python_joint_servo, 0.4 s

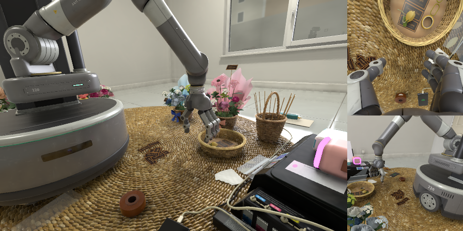R joints -51 54 -1 91 -9 40 32, 443 458 141, 0 0 -100, 99 11 0, 100, tips 0 -62 176, 30 60 178, 0 61 178, -30 60 178. Torso joints 130. Camera 863 -30 430, -73 61 -31, 66 75 -6
arm.servo_j([-0.891, 0.949, -0.023, 1.582, -0.152, 0.705, 0.562])
arm.gripper.move(0.100)
arm.move_thumb(0.000, -0.062, 0.176)
arm.move_index(0.030, 0.060, 0.178)
arm.move_middle(0.000, 0.061, 0.178)
arm.move_ring(-0.030, 0.060, 0.178)
torso.move(0.130)

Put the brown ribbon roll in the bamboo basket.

arm.servo_j([-0.728, 0.837, 0.041, 1.834, -0.279, 0.557, 0.222])
arm.move_thumb(0.000, -0.063, 0.176)
arm.move_index(0.030, 0.061, 0.178)
arm.move_middle(0.000, 0.061, 0.179)
arm.move_ring(-0.030, 0.061, 0.178)
